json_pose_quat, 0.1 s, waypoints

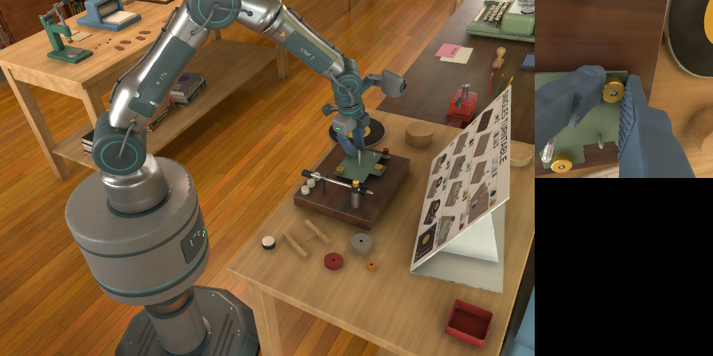R 572 298 70, 13 20 -97, 51 83 24, 18. Base. Camera 663 -804 876, -25 73 -63, 97 24 -10
{"arm": {"position": [0.572, 0.298, 0.070], "rotation": [0.033, 0.271, 0.955, 0.116], "gripper": 0.018}, "base": [0.000, 0.000, 0.000]}

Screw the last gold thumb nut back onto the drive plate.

{"arm": {"position": [0.576, 0.297, 0.067], "rotation": [0.053, 0.423, 0.897, 0.114], "gripper": 0.009}, "base": [0.000, -0.001, 0.000]}
